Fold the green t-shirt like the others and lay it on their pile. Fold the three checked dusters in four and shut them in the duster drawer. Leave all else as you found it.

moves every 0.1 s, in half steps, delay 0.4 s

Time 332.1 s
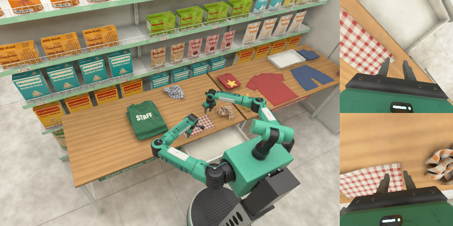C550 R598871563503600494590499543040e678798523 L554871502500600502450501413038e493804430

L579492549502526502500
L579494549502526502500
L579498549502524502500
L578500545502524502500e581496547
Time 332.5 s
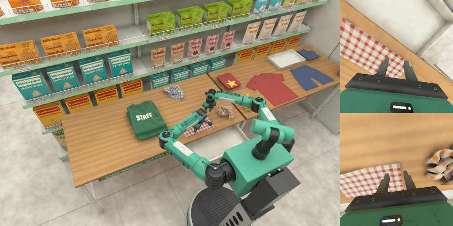C550 R598871563503600494590499543040e677797523 L570867513499600503435501424042e505802444

L580506543502526502500e582496543
L578508542504526501500e583500538
L571512537505522503500
L560510533502518502500
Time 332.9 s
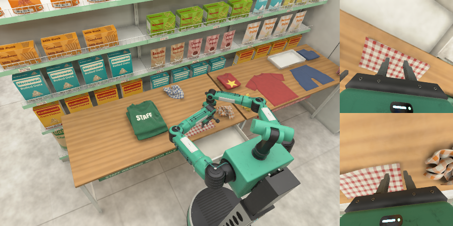C550 R598871563503600494590500543040e678798523 L588866524498600504422501437040e521802456

L546508524502514502500
L529506515502510502500
L513502505502506500500
hold
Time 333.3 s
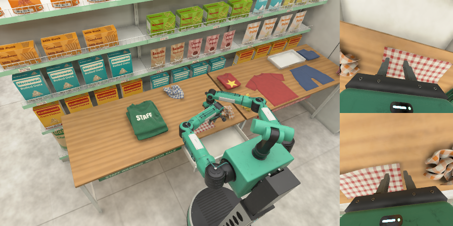C550 R598871563503600494590500543040e678797523 L604869533497600506412500452040e538802464

L500498498
hold
hold
R501498496 L499496496
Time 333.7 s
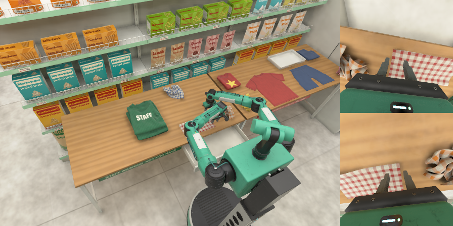C550 R598871563503600494590500543040e677797523 L609870536497600507409500458040e547803466

R501498494 L501496494 B502500500
R502498491 L502498491 B503500500
R504498491 L502500489 B504500500
R506498489 L504500487 B505500500
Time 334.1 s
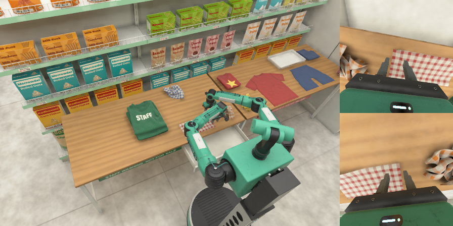C550 R598871563503600494590500543040e677797523 L610870536497600507409500458040e547803466

R505496485 L505496487 B507501500
R507498482 L507496484 B508501500
R507498482 L507498482 B509501500
R511498482 L508498480 B510500500
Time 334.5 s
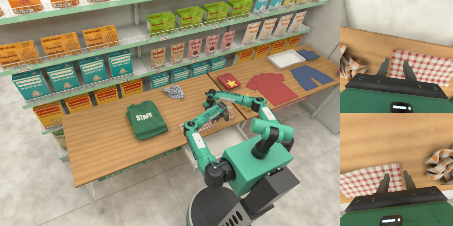C550 R598871563503600494590500543040e678798524 L610870536497600507409500458040e546803467

R512498477 L512498477 B511500500
R512498477 L512498477e498498500 B512501500
R512498477 L513498475e498496500 B513501500
R511496473 L511498473 B514501501
